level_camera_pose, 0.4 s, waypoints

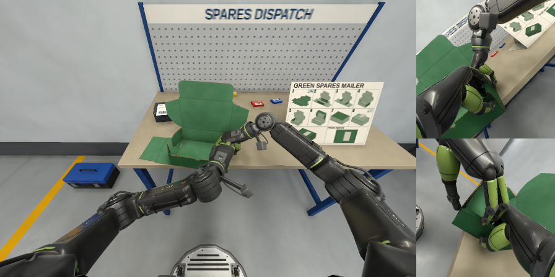R 84 492 394, -9 100 1, -98 -9 16, 34, tips 15 26 123, 21 74 125, 4 77 125, -12 73 121, -27 75 109. L 78 453 330, 18 88 44, -32 48 -82, 52, tips 15 -16 124, 21 -79 125, 4 -86 125, -12 -77 122, -27 -79 109. Base. Head 0 45. Camera 532, 0 71 70, 100 0 0
R521623348491600501402491516034t500500500i500500500m500500500r500500500l500500500 L519613332518588544468548418052t500500500i500500500m500500500r500500500l500500500 B500500500 E500500

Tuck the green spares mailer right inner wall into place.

R523624349497600500401497516013t500507499i500493499m500495499r500499500l500496500 L519613333518588544468548418054t500503500i500498500m500505500r500495500l500495500
